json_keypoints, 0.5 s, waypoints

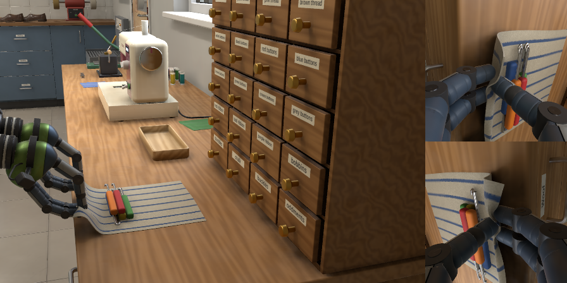R 335 -104 47, 62 -2 -78, -78 0 -62, 0, tips 0 -6 146, 12 6 148, -12 6 148. L 337 15 49, 63 1 -78, 78 0 63, 0, tips 0 3 146, 12 -9 147, -12 -9 147. Base. Camera 341 -925 426, 28 91 -31, 96 -30 1
{"right": {"points": [260.1, -101.0, 140.5, 342.7, -103.8, 52.9, 327.1, -103.8, 40.5], "thumb": [0.0, -6.3, 146.3], "index": [11.5, 6.4, 147.9], "middle": [-11.5, 5.9, 147.8]}, "left": {"points": [261.5, 13.0, 142.6, 344.7, 14.7, 55.6, 329.1, 14.6, 43.0], "thumb": [0.0, 3.4, 145.8], "index": [11.5, -9.3, 147.1], "middle": [-11.5, -8.9, 147.0]}, "base": [0.0, 0.0, 0.000]}

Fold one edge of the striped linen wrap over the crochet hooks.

{"right": {"points": [400.8, -102.2, 192.3, 420.4, -102.4, 73.5, 400.5, -102.3, 71.8], "thumb": [0.0, 6.0, 140.0], "index": [11.5, -4.7, 142.8], "middle": [-11.5, -5.2, 142.5]}, "left": {"points": [402.8, 13.2, 193.1, 422.1, 14.3, 74.2, 402.2, 14.3, 72.7], "thumb": [0.0, -5.2, 140.3], "index": [11.5, 2.9, 143.1], "middle": [-11.5, 2.4, 142.8]}, "base": [0.3, -0.5, 0.001]}
